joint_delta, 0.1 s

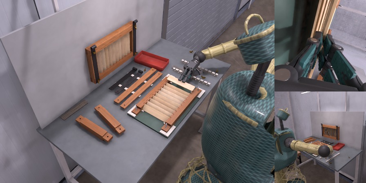R joints 130 80 28 126 -12 -47 -13, 506 -232 70, -6 95 -30, -1 30 95, 5. Torso joints 595. Base. Camera -73 884 1127, 48 -54 -69, -75 -66 0

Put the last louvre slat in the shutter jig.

R568515489508450478584495 B500500500
